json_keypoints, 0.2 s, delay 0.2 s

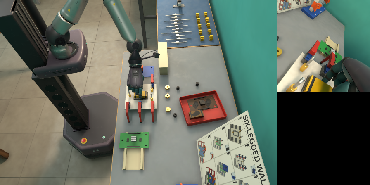R 416 -277 71, -3 -12 -99, -18 -98 13, 16, tips 14 27 124, 15 71 125, 7 45 63, -10 43 55, -22 41 51. Base. Camera 426 -918 972, -2 58 -81, 98 -13 -12
{"arm": {"points": [419.6, -262.1, 190.4, 419.5, -259.4, 69.1, 413.0, -294.5, 73.6], "thumb": [14.4, 26.7, 123.9], "index": [14.9, 70.7, 125.5], "middle": [6.7, 44.8, 63.0], "ring": [-9.7, 43.4, 55.4], "little": [-21.9, 41.5, 50.6]}, "base": [0.0, 0.0, 0.000]}

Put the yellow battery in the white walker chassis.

{"arm": {"points": [415.9, -278.2, 186.9, 416.3, -268.9, 66.8, 412.4, -289.8, 67.1], "thumb": [16.4, 35.4, 121.9], "index": [17.1, 56.1, 122.4], "middle": [6.7, 44.3, 63.6], "ring": [-9.9, 42.8, 55.5], "little": [-21.4, 41.1, 51.4]}, "base": [0.1, 0.0, 0.001]}
